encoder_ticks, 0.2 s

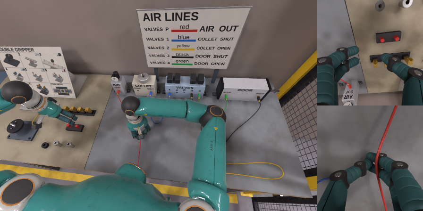R joints 92 33 -65 110 -90 98 157, 354 2 35, -11 -2 -99, -46 88 4, 0, tips 0 -4 144, 12 2 146, -12 2 146. L joints 85 105 -49 132 -70 88 132, 348 321 164, 10 -1 -99, 16 99 1, 40, tips 0 29 145, 12 -28 147, -12 -28 146. Torso joints 450. Base. Camera 106 -171 732, 51 14 -85, 13 -99 -8
3100,2428,1310,3299,1023,3165,3837,0,0,-4,144,12,2,146,-12,2,146,3018,3247,1486,3550,1249,3054,3554,40,0,29,145,12,-28,147,-12,-28,146,450,0,0,2048

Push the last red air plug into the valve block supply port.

3098,2436,1310,3309,1027,3168,3840,0,0,7,139,12,-7,142,-12,-7,142,3018,3247,1487,3550,1249,3054,3555,40,0,29,145,12,-28,147,-12,-28,146,450,0,0,2048
